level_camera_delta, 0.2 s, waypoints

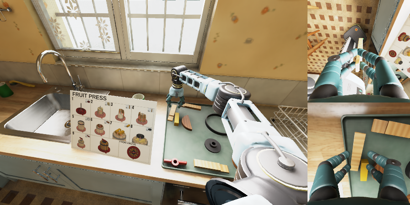R 136 515 601, 0 100 0, 99 0 -15, 38, tips 19 -27 131, 19 27 131, -19 27 131, -19 -28 131. L -318 266 15, 20 98 -5, 8 4 100, 0, tips 19 2 130, 19 -7 130, -19 -12 131, -19 7 130. Base. Head -34 40. Camera 1502, 0 64 77, 100 0 0

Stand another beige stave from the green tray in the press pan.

R497501507500519500501t500500500i500500500m500500500r500500500 L500500501500500499500t500479486i500532477m500534477r500467476 B500500500
